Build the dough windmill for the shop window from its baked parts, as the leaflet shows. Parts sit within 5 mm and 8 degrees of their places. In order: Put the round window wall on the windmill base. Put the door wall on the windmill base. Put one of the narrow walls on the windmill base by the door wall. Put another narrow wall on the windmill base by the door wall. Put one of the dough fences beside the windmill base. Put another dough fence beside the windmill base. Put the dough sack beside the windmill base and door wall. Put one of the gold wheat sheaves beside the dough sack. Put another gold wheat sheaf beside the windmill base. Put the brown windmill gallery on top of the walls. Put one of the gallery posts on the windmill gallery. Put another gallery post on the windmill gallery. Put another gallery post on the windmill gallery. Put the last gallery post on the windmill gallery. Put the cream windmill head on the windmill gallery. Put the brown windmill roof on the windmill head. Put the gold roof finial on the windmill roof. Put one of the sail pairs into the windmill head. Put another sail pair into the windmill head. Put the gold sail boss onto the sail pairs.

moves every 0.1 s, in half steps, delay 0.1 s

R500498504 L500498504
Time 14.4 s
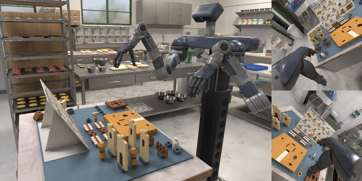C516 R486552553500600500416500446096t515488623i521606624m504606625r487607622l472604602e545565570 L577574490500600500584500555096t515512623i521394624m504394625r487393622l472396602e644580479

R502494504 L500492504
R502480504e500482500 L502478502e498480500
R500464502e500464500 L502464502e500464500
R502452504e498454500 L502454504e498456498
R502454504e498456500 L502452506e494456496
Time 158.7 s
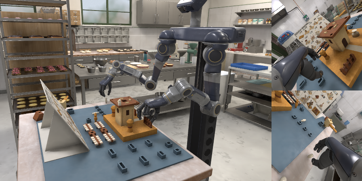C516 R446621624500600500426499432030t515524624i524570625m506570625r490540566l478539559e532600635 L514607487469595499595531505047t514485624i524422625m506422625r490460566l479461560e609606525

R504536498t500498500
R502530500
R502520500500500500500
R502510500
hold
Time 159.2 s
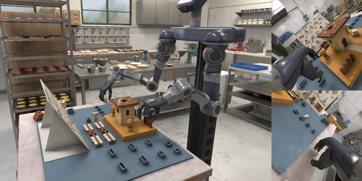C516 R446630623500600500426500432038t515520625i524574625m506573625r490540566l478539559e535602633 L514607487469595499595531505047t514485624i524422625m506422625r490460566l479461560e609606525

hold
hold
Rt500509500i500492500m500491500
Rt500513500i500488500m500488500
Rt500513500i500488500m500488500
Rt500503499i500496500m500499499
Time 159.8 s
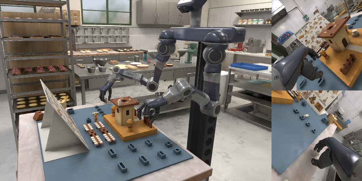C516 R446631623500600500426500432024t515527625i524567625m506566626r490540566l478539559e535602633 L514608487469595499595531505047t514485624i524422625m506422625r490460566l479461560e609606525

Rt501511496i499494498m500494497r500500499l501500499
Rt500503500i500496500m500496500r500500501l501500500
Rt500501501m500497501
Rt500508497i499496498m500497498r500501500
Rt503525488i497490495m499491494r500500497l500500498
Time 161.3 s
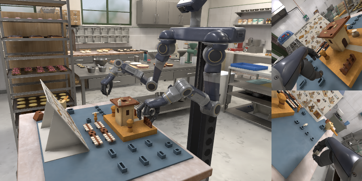C516 R450614615499600500426500432004t517540622i525557624m505560624r491541558l479540553e534601633 L514607487469595498595531505047t514485624i524422625m506422625r490460566l479461560e609606525

R548452416t501522489i497490496r499501499l500501499
R550462412498498500500l500501499
R550468410
R550472408498500502500r500501499
R550472408
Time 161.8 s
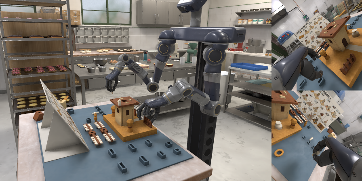C516 R463602592499600499427499432004t517540622i525557624m506561625r490542557l478541551e534602629 L514608487469595499595531505047t514485624i524422625m506422625r490460566l479461560e609606525

R552470410
R552470410498498500500t500521490r500501499e470492490
R550472408
R550472410
R552472410
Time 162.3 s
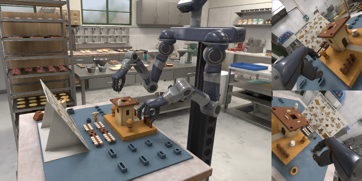C516 R476594567498600498427497432004t516540622i525556624m506561625r490543556l478541551e528601624 L514608487469595499595531505047t514485624i524422625m506422625r490460566l479461560e609606525

R552472410498500502500
R550470410
R550470410
R552474408498498500500e450464436
R552476408
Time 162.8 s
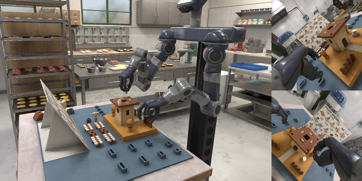C516 R489586542497600498427496432004t516540622i525556624m506561625r490543556l478541551e514595611 L514608487469595499595531505047t514485624i524422625m506422625r490460566l479461560e609606525

R550484412498500500500
R550494414i497490496m499483491
R540508430498500502500
R526522456
R514524480
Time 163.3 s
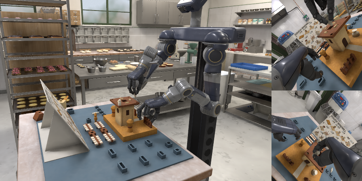C516 R502584518496600497427495432004t516540622i525556624m507561625r490543556l478541551e508587593 L514608487469595499595531505047t514485624i524422625m506422625r490460566l479461560e609607525

R506512496
hold
hold
Rt500520491
hold
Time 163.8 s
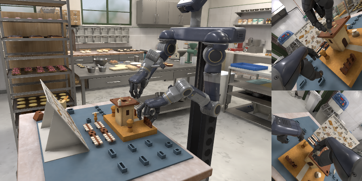C516 R504587515496600497427495432004t516540622i525556624m507561625r490543556l478541551e510588593 L514608487469595499595531505047t514485624i524422625m506422625r490460566l479461560e609607525

Ri497491496
R500498504
hold
hold
hold
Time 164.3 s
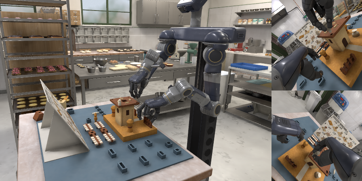C516 R503587515496600497427495432004t516539622i525556624m507561625r490543556l478541551e510588593 L514608487469595499595531505047t514485624i524422625m506422625r490460566l479461560e609607525

R502502502498500502500
R504502502496500506500t500521490m499482490
R504502502496500506500
R502504504496500506500m498484491
R502506504t502523489
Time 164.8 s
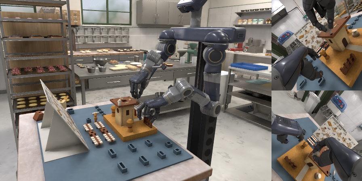C516 R504588515493600494428491432005t514538622i524556623m510561624r490543556l478541551e511589594 L514608487469595499595531505047t514485624i524422625m506422625r490460566l479461560e609607525

R502508502t504525489m496483490
R502510500t505528487i497489496m497479489
R500510502t505530486i497488496
Ri497488495
R502500502t505529486i497489495m496480489
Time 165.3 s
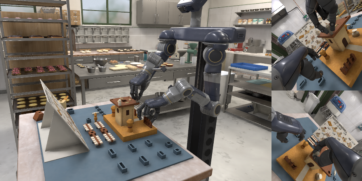C516 R503590515492599494428490432005t514538623i524555624m510561624r490543556l478541551e512591596 L514608487469595499595531505047t514485624i524422625m506422625r490460566l479461560e609607525

Rt506527488i497491496m495481490
Rt506524489i498492497
Rt502520491i498492497m505483491
R500500502t500517492m506490496
R500506502t498511496i498494498m504491497l500501500
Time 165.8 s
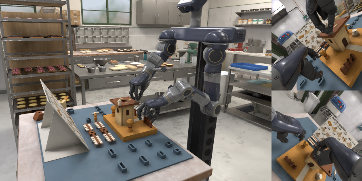C516 R504590515492599494428489432000t519543621i524555624m504561625r490543556l478541551e513591596 L514608487469595499595531505047t514485624i524422625m506422625r490460566l479461560e609607525

R502512502t500509496i498496498
Rt502508497i499498499
R502502502t504508497i499500500m500486494
hold
Rt504508497m500484493
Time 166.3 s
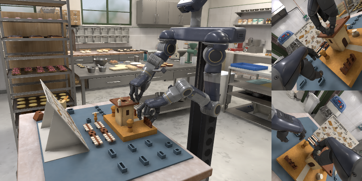C516 R504592515492599493428489432001t516542622i524553623m505565627r490543555l478542551e513592597 L515608487469595499595531505047t514485624i524422625m506422625r490460566l479461560e609607525

Rt503506498m501488495
Rt500502499i500501500m501496499
Rt499499500m500501500
Rt499498500i500503500m500502500
Rt500497500i501505500m500503499
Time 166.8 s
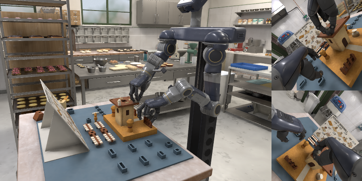C516 R504592515492599493428489432003t516541622i523552623m505567627r490543555l478542551e513592597 L515608487469595499595531505047t514485624i524422625m506422625r490460566l479461560e609607525

Rt500496500i501506501m500503499
Rt499485502i501519503m501510499r500498504l500498503
Rt499484502i500517502m501507499r500499503l500499503
Rt499486502m501502499r500498507l500499504
Rr500499504
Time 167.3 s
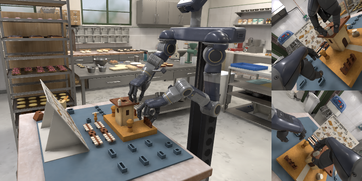C516 R503592515492599494428489432032t515526624i524571625m505576625r490542559l478541553e513592597 L514608487469595499595531505047t514485624i524422625m506422625r490460566l479461560e609607525

Rt500496500l501497504
R502500502t500498500r500500502l501498503
Rr500500502l501499503
Rr500500502
R502494502r500500502l500500502
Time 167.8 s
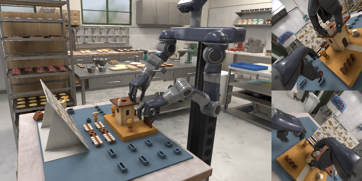C516 R504592515492599494428489432038t515520624i524573625m506574625r490540564l479539558e513592597 L514608487469595499595531505047t514485624i524422625m506422625r490460566l479461560e609607525

R502472504r500500502e482484490
R498454510500496500500
R476460524502484500500
R452478540502474500500
R438494550502468500500
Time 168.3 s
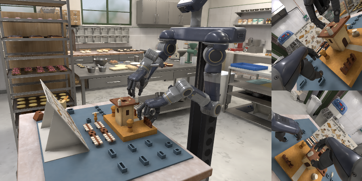C516 R500585519492599494434490426038t515520624i524573625m506574625r490540566l478539560e509589597 L515608487469595499595531505047t514485624i524422625m506422625r490460566l479461560e609606525

R434504552502464498500
R432508550502464498500
R434510548504464500500
R434512548504464500500
R432516548502464500500
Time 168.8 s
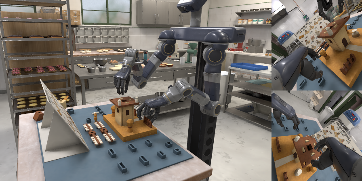C516 R482586532495600495462493408038t515520624i524573625m506574625r490540566l478539560e508590612 L514608487469595499595531505047t514485624i524422625m506422625r490460566l479461560e609606525

R432526550502464500500
R434534550504464500500
R434542548504464500500e482484528
R434552548504464500500
R434558548502464500500
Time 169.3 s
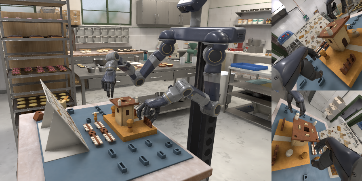C516 R463596545498600496495496400038t515520624i524573625m506574625r490540566l478539560e505588621 L514608487469595499595531505047t514485624i524422625m506422625r490460566l479461560e609607525

R436562546502464500500
R436566546504466500500
R438564546504466500500
R440562544502466502500
R442558542502468502500
